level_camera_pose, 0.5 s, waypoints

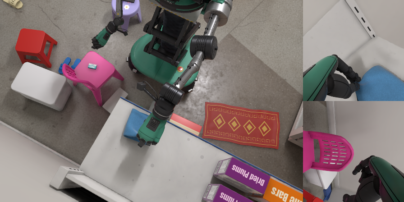R -333 1612 854, -77 61 17, -22 1 -98, 34, tips 15 13 125, 15 80 126, 7 43 74, -10 40 66, -21 39 60. L -12 1011 150, -14 96 -23, 51 27 82, 0, tips 14 -38 125, 24 -49 125, 7 -53 126, -10 -43 56, -22 -41 51. Camera 2189, 2 96 28, 100 -2 0
R417903463423561517478501402034t500500500i500500500m500500500r500500500l500500500 L497753287486596477551527582000t500500500i500500500m500500500r500500500l500500500

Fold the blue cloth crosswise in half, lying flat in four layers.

Ri500501500 L498757287487597480551524583000t506463481i494518491m497519488l501501501
